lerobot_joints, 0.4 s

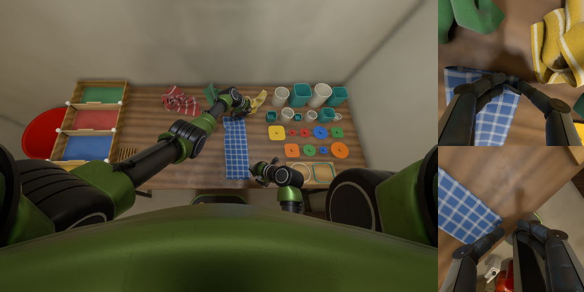R joints 7 -41 129 35 -67 116, 248 -182 86, 0 0 -100, -66 -75 0, 18, tips 0 -19 146, 12 17 147, -12 17 146. L joints -28 37 33 43 -47 105, 614 -122 24, 6 -4 -100, 21 -98 6, 20, tips 0 19 145, 12 -17 147, -12 -19 146. Torso joints 726. Base. Head 0 69. Camera 89 -1 905, 36 0 -93, 0 -100 0
{"right_j1.pos": 6.9, "right_j2.pos": -41.4, "right_j3.pos": 129.1, "right_j4.pos": 35.4, "right_j5.pos": -66.9, "right_j6.pos": 116.1, "right_grip.pos": 15, "right_thumb_x.pos": 0.0, "right_thumb_y.pos": -18.6, "right_thumb_z.pos": 145.6, "right_index_x.pos": 11.5, "right_index_y.pos": 17.0, "right_index_z.pos": 146.6, "right_middle_x.pos": -11.5, "right_middle_y.pos": 16.9, "right_middle_z.pos": 146.3, "left_j1.pos": -27.6, "left_j2.pos": 37.4, "left_j3.pos": 33.2, "left_j4.pos": 43.3, "left_j5.pos": -46.7, "left_j6.pos": 105.0, "left_grip.pos": 16, "left_thumb_x.pos": 0.0, "left_thumb_y.pos": 19.2, "left_thumb_z.pos": 145.3, "left_index_x.pos": 11.5, "left_index_y.pos": -17.3, "left_index_z.pos": 146.5, "left_middle_x.pos": -11.5, "left_middle_y.pos": -19.5, "left_middle_z.pos": 146.3, "t1.pos": 725.7, "forward.pos": 0.0, "left.pos": 0.0, "turn_left.pos": 0.0, "pan.pos": 0.0, "tilt.pos": 68.8}

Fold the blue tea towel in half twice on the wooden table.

{"right_j1.pos": 6.9, "right_j2.pos": -41.4, "right_j3.pos": 129.1, "right_j4.pos": 35.4, "right_j5.pos": -66.9, "right_j6.pos": 116.1, "right_grip.pos": 15, "right_thumb_x.pos": 0.0, "right_thumb_y.pos": -18.7, "right_thumb_z.pos": 145.5, "right_index_x.pos": 11.5, "right_index_y.pos": 17.3, "right_index_z.pos": 146.3, "right_middle_x.pos": -11.5, "right_middle_y.pos": 17.3, "right_middle_z.pos": 146.2, "left_j1.pos": -29.0, "left_j2.pos": 30.6, "left_j3.pos": 48.7, "left_j4.pos": 38.5, "left_j5.pos": -45.4, "left_j6.pos": 120.1, "left_grip.pos": 16, "left_thumb_x.pos": 0.0, "left_thumb_y.pos": 19.3, "left_thumb_z.pos": 145.3, "left_index_x.pos": 11.5, "left_index_y.pos": -16.8, "left_index_z.pos": 145.8, "left_middle_x.pos": -11.5, "left_middle_y.pos": -19.0, "left_middle_z.pos": 145.8, "t1.pos": 725.7, "forward.pos": 0.0, "left.pos": 0.0, "turn_left.pos": 0.0, "pan.pos": 0.0, "tilt.pos": 68.7}
